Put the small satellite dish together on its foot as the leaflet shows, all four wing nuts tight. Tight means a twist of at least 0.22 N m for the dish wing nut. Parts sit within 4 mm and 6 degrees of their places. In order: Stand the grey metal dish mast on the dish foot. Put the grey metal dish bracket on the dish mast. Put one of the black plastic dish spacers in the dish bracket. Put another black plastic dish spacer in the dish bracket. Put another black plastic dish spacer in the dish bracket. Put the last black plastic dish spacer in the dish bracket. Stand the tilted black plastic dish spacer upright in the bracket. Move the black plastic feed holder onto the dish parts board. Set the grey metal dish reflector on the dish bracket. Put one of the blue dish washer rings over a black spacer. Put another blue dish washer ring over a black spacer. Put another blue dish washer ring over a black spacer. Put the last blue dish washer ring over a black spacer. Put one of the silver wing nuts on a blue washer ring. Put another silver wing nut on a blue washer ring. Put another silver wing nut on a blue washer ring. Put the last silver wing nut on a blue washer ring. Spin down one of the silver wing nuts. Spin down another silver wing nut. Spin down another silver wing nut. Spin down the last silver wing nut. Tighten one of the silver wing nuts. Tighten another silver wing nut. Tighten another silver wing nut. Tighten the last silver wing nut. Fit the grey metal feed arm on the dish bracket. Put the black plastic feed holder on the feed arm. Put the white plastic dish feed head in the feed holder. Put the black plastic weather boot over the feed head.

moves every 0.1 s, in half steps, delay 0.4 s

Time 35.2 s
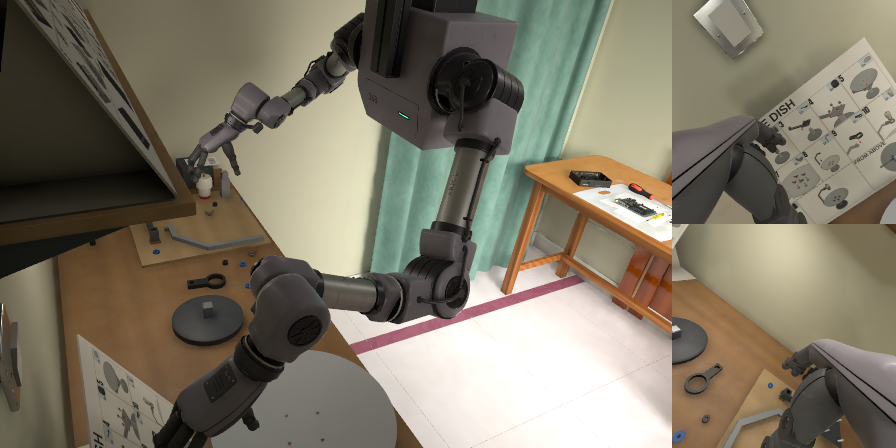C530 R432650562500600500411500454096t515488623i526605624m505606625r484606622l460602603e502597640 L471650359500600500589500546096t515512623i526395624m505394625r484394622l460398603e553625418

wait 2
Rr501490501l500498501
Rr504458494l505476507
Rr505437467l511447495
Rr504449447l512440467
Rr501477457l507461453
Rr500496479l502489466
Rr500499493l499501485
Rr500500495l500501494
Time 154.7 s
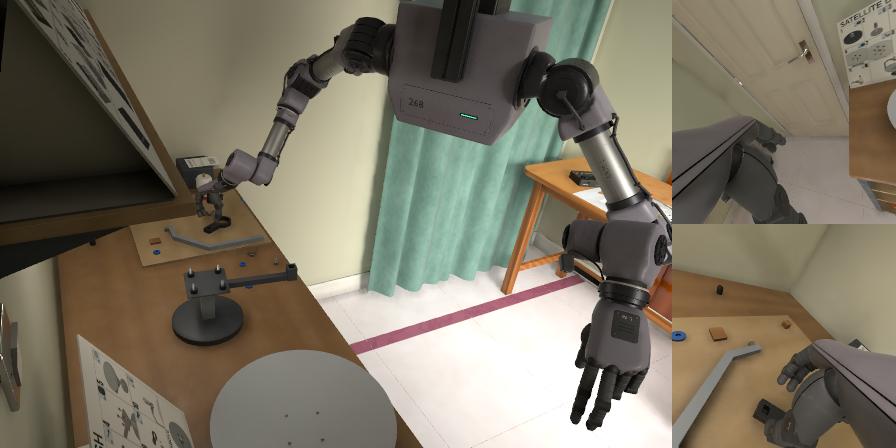C530 R420698588497600494416500554044t515517624i523577626m505576625r489540566l473538559e487596621 L604638379500600500535500593096t515512623i526395624m505394625r489460568l473463562e665619458

R483502387490486488500t501507499i500496499m500497499r500500499l500500499 L432576500524452522500t500492501i499506500m500509500
R485504375489486485500t500502500i500498500m500498500r500499500l500499500 L425584502528446521500t500491500i499507500m500510500
R488504374489486485500t500503500i500497500m500498500r500499500l500500499 L421586505531446520500t500490500i499508500m500511500
R486502379488486487500t500498500i500501500m500501500r500500501l500500501 L422582503532448516500t500490500i499510500m500511500
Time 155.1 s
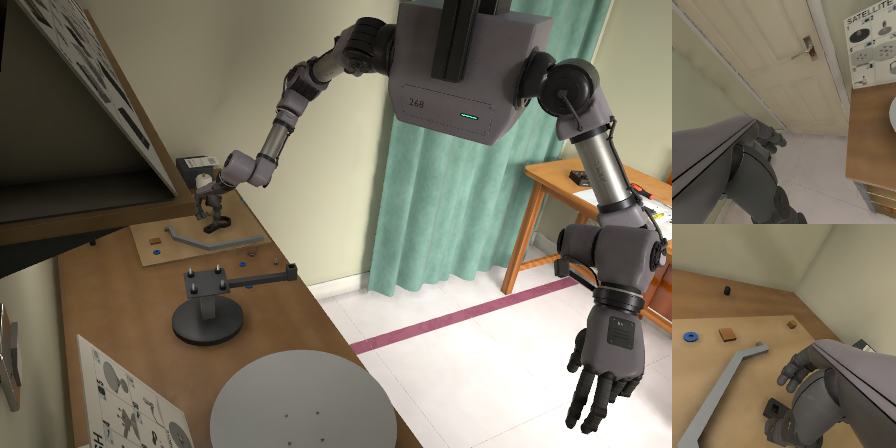C530 R418698580500600491414504551043t515518624i523575626m505575625r489540566l473538559e486601617 L600643380494600506524496597094t515508624i525399625m505399625r489460566l473462560e650629461

R483502380486486486500t500501500i500499500m500499500 L422584503535448515500t500489500i499511500m500511500
R481502380487486484500t500508499i500496499m500496499r500501499l500500499 L423582501537450514500t500489500i499510500m500511500
R481504380489488485500t500501500i500498500m500498500r500500499l500501500 L428582503541452511500t500490500i499510500m500511500
R484504372489488485500t500500501l500501500 L428586505543452510500t500490500i499510500m500511500
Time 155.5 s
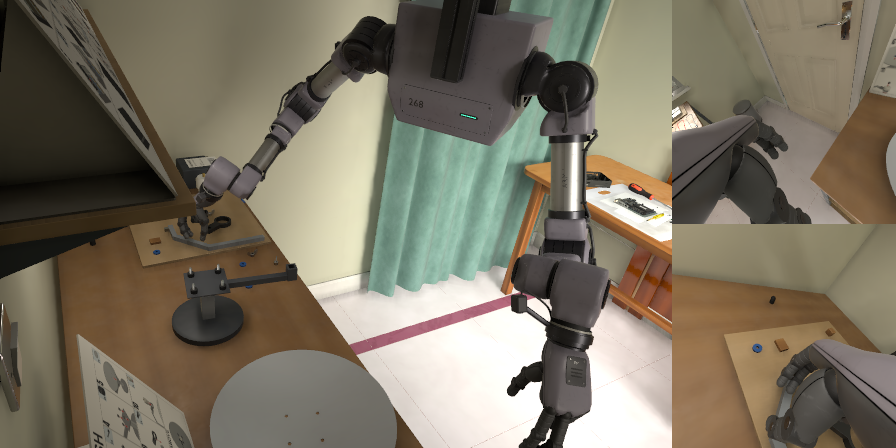C530 R416699556510598484411516543037t515521624i523573625m505573625r489540566l473537559e486613607 L585658381475595519492479597074t515498624i525408626m505409625r489460566l473462560e628637465

R486502373488490487500t500504500i500497500m500497500r500500499l500500499 L430582506541454509500t500491500i499511500m500505500
R491502377488492487500t500500501i500499500m500499500r500500501l500499500 L432578511541458509500t500491500i499506500m500505500
R496506375490492486500t500504499i500498500m500498500 L434576516540460507500t500497500i500505500m500503500
R505504374492492486500t500499500i500501500m500501500l500500501 L448560514526472504500m500501500
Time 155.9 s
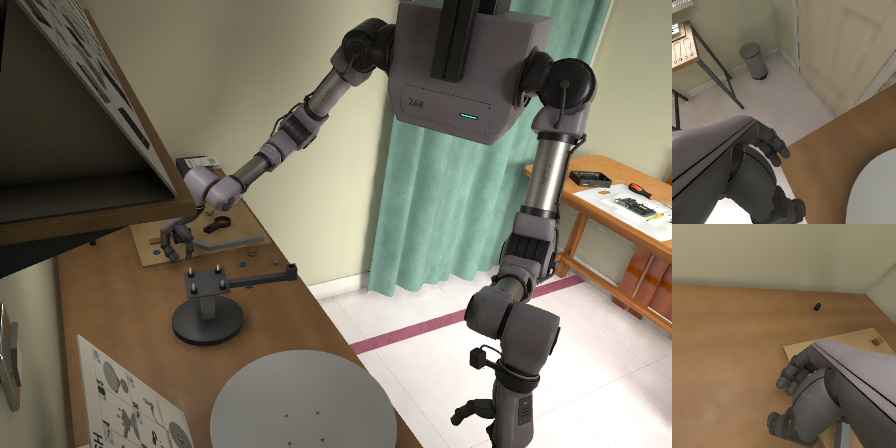C530 R412699530523594477410530531030t515525623i523570625m505570625r489540565l473538559e484625586 L567677382456584533462450577048t515485625i523421626m505424625r489460566l473462560e608635462

R517500376492492488500t500502500i500499500m500500501 L460542515512488502500t500493498i499506499m500504499r500500499l500500499
R532498386495494490500t500507499i500497500m500497500r500500498l500500499 L481522512t500498500i500501500m500501500r500499500l500501500
R544496388498494489500t500500501i500499500m500499500r500500499l500500501 L493508506i500499500
R550492389499494487500t500498500m500499500r500500501l500500501 Li500498500r500500501
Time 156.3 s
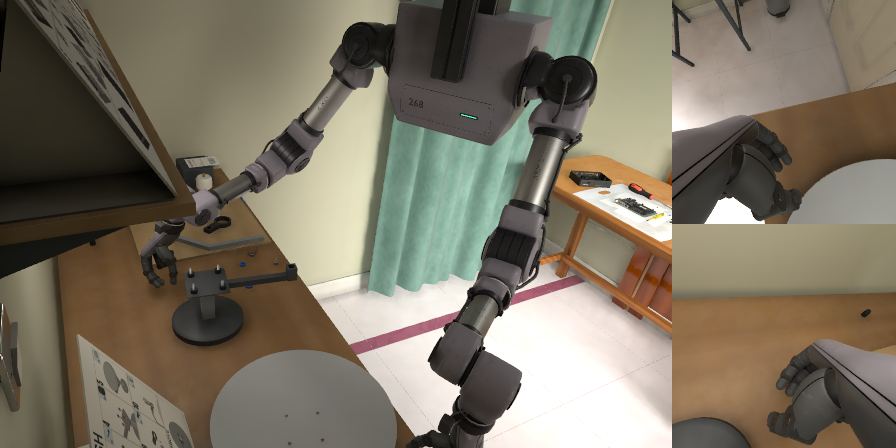C530 R410700502535589471412542522028t515526624i522569625m505569625r489540566l473537559e481631559 L552693385439569540446427542029t515475625i522431626m505431625r489460566l473462560e596628453

R553488392501496485500r500500501l500500501 Ll500499500
R562484397504498482500t500498500
R573484401505502481500
R586490419506510479500
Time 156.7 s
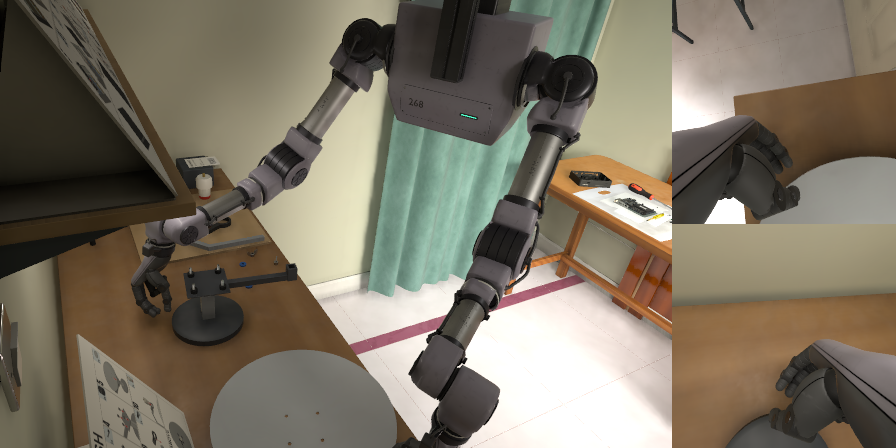C530 R416699476545584469415551515022t515530624i522567625m505567625r489540565l473537559e481629535 L546699387436566540445425535025t515473624i522433626m505433625r489460566l473463560e591626451

R600494437507518475500 L502502501
R609502460507526475500
R610510475505532476500
R587520486503526482500
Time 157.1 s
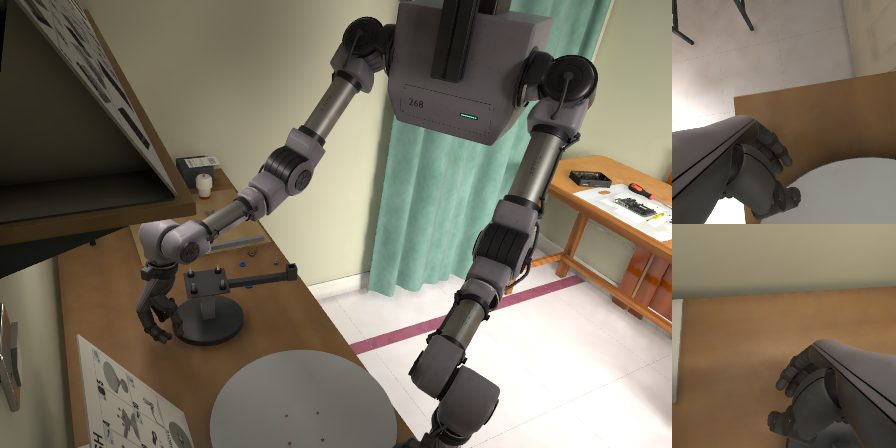C530 R430696453556578471422561515027t515526624i522568625m505568625r489540566l473537560e484622515 L546699387437566540444425536026t515474625i522433625m505433625r489460566l473462560e591626452

R554524486502514490500
R526516488
R510508495501500498500
hold
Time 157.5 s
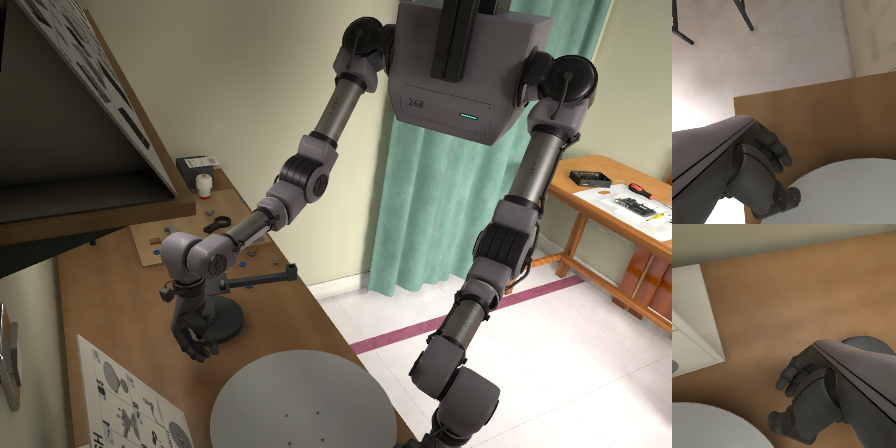C530 R453696442563569463438572531027t515526624i522568625m505568625r489540566l473537560e495625511 L546699387437566540444425536026t515474625i522433625m505433625r489460566l473462560e591626451

R498500499
hold
hold
R506506500 L494506504
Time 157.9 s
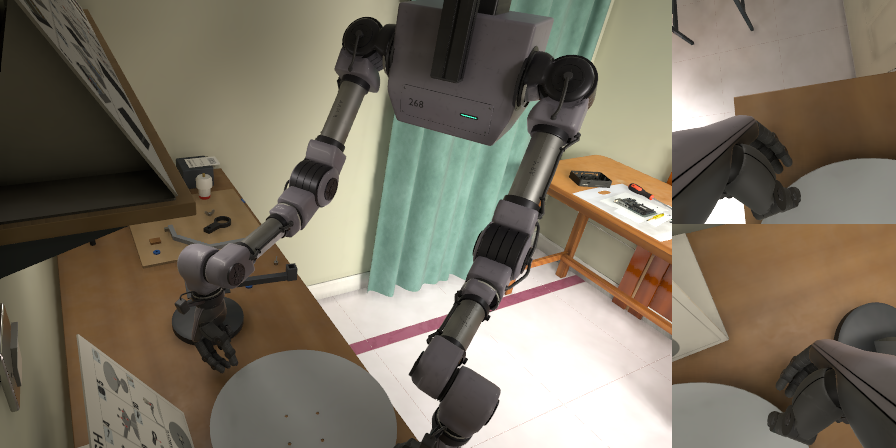C530 R461700440563566460444575535027t515526624i522568625m505568625r489540566l473537560e499626510 L546699387437566540444425536026t515474625i522433625m505433625r489460566l473462560e591626451

R514512497 L488516510
R520518493 L482522515
R521520491 L479522516
R519520490 L481518512
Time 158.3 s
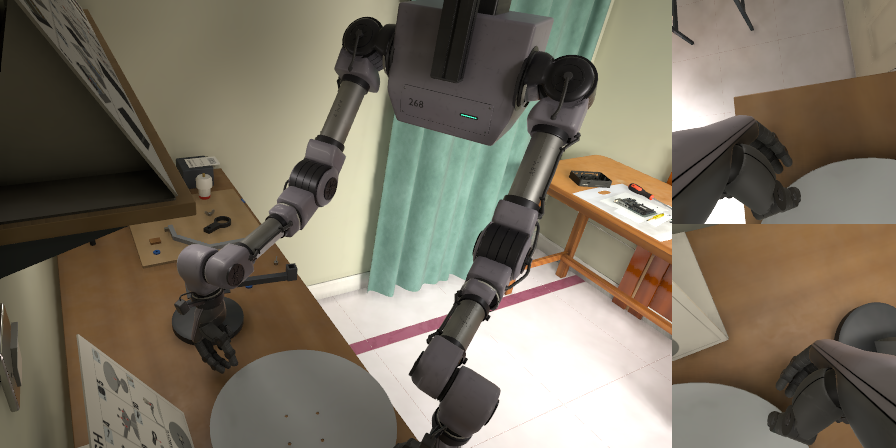C530 R461700440563566460444575535027t515526624i522568625m505568625r489540566l473537560e498625509 L546699387437566540444425536026t515474625i522433625m505433625r489460566l473462560e591626451

R516516491 L483516511
R511510493 L489510507
R505504498
hold
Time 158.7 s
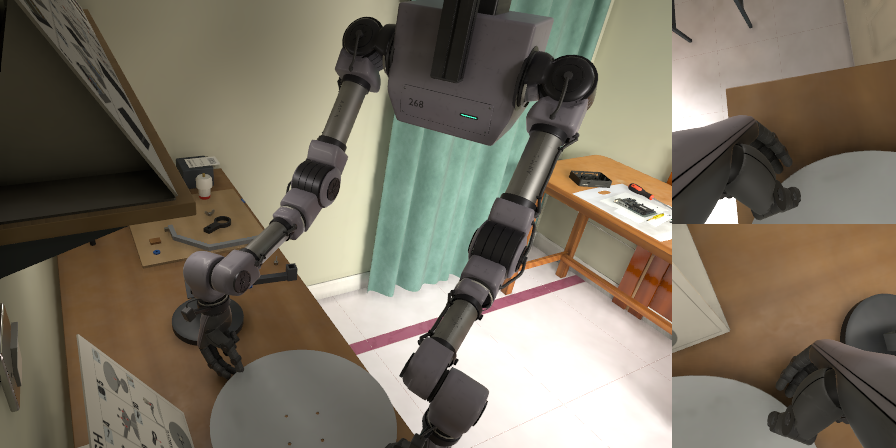C530 R465703439564566460444575535027t515526624i522568625m505568625r489540566l473537560e500625508 L543703390437566540445425536026t515474625i522433625m505433625r489460566l473462560e589625452

Rt500501500m500499500 Lt500498500m500501500
Rt500504500i500497500m500496500 Lt500495500i500504500m500504500
Rt500505500i500496500m500495500 Lt500494500i500505500m500505500
Rt500505500m500495500 Lt500495500m500505500
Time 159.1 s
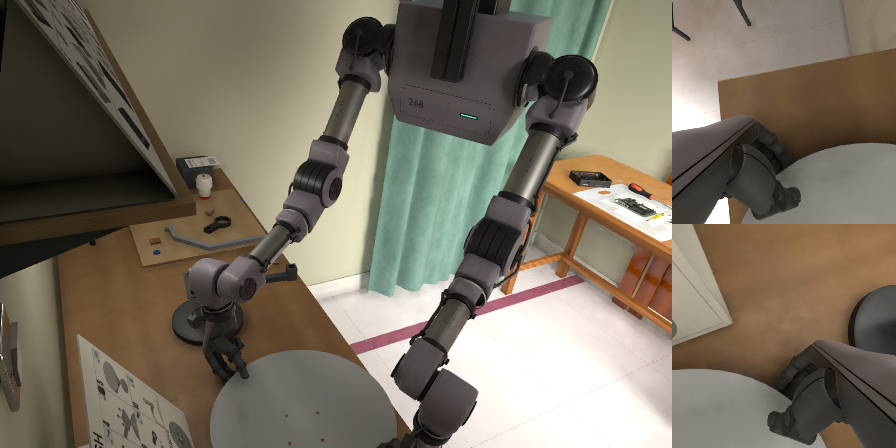C530 R467706437563566460444575535027t515526624i522568625m505568625r489540566l473537560e501624507 L540705391437566540444425536026t515474625i522433625m505433625r489460566l473462560e587624452

Rt500504500i500496500m500495500 Lt500495500i500505500m500505500
Rt500504500i500496500m500495500 Lt500495500i500505500m500505500
Rt500504500i500496500m500495500 Lt500495500i500505500m500505500
Rt500504500i500496500m500495500 Lt500495500i500505500m500505500
Rt500504500i500496500m500495500 Lt500495500i500505500m500505500
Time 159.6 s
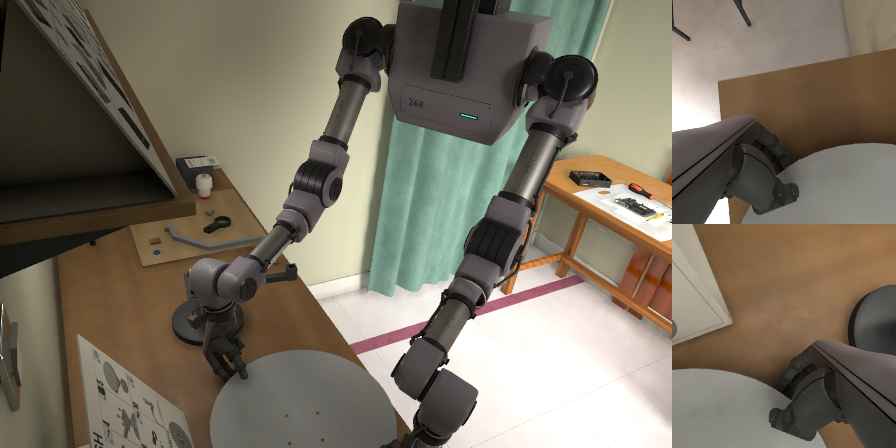C530 R467706437563566460444575535018t515531624i522564625m505563625r489540566l473537560e501624507 L540705391437566540444425536016t515468625i522437625m505437625r489460566l473462560e587624452

Rt500504500i500496500m500495500 Lt500495500i499505500m500505500
Rt500504500i500495500m500495500 Lt500497500i500503500m500501500
Ri500495500 Lt501492497i500503498m500502498r500500499l500500499
Rt500499500i500495500m500499499 Lt501486494i500505497m500505496r500500497l500500497
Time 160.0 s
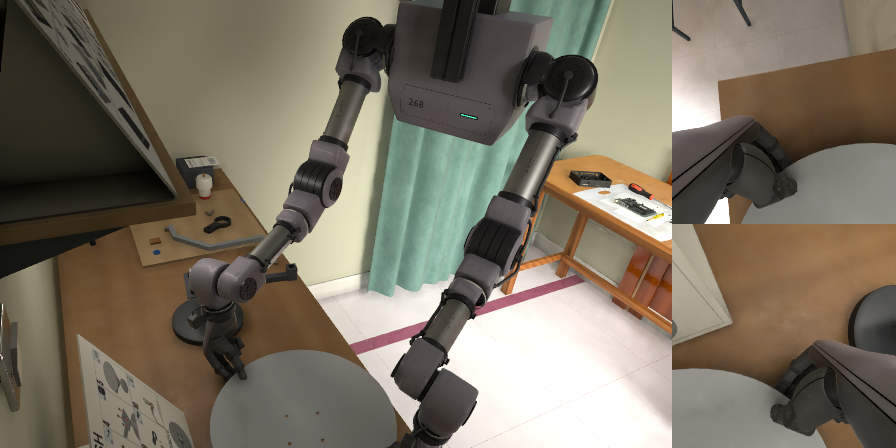C530 R467706437563566460444575535007t515536624i522559625m505556626r489540566l473537560e501624507 L540705391437566540444425536003t515462625i521443626m505444626r489460566l473462560e587624452

Rt500505498i500499499m500496498l500500499 Lt502481492i499508496m500508495
Rt501512496i500497498m500493497r500500498l500500498 Lt502483493m500507496r500500497
Rt502519493i500495497m500491495r500500497l500500497 Lr500500497l500500498
Ri500494497m500491495r500500497 Lr500500497l500500498
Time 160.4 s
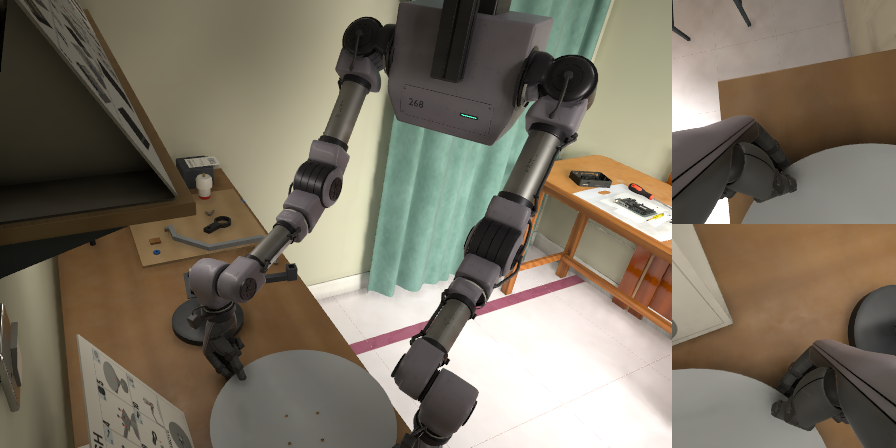C530 R467706437563566460444575535001t515538625i521554625m505553626r489540566l473537560e501624507 L540705391437566540444425536000t515461625i521446626m505446626r489460566l473462559e587624452

Rr500500497l500500497 Lr500500497l500500498
Rm500490495r500500497 Lm500507497r500500497l500500498
Rr500500497l500500498
Rr500500497l500500498 Lr500499497l500499498
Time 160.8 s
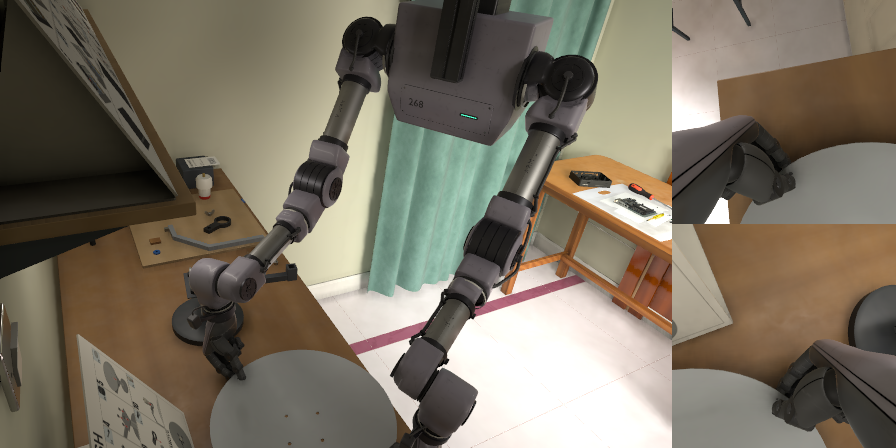C530 R467706437563566460444575535000t515540624i521553625m505552626r489540564l473537558e501624507 L540705391436566540445425536000t515459624i521446625m505447625r489460562l473462556e587624452

hold
R499482502r500501497l500501498 L503482499
R499456502 L503458499r500499499l500499498
R497434501 L501436498
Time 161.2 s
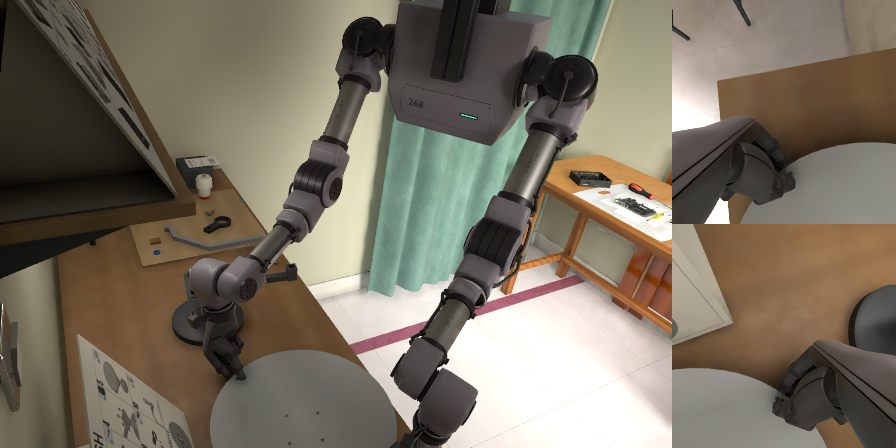C530 R467706437564566460444575535000t515540624i521553624m505552626r489540560l473537555e501625507 L540705391436566540445425536000t515459624i521446625m505447625r489460559l473462554e587624452

R492426499i499493498r500501499l500501498 L496426494
R488422498500502500500 L490420488
R486420497500504500500 L485420484502504501500
R481420493500504500500 L475422476502506501500
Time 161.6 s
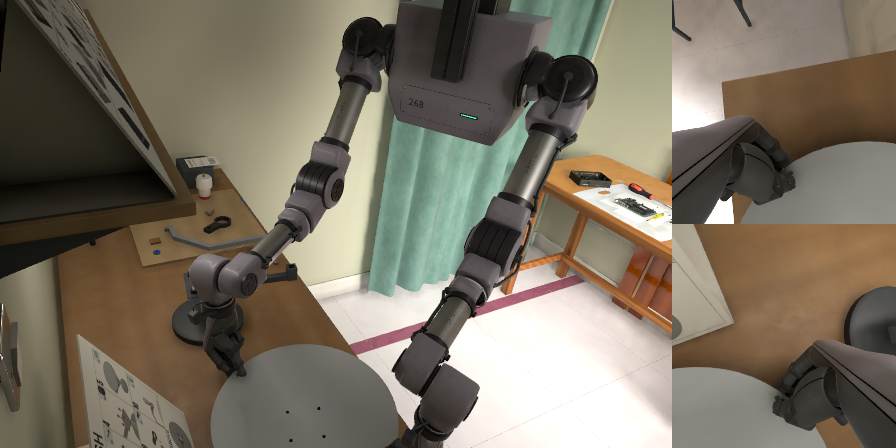C530 R468702438564566460444575535000t515540624i521554624m505552626r488541557l473538553e503626508 L540701392437566540444425536000t515459624i521445625m505447625r488459557l473461552e588626454

R476422489500506500500 L465424468500506500500
R471422487498508499500 L461424462500508500500
R473426488499508497500 L461426462500510500500
R476434489501506498500 L466434466500508500500
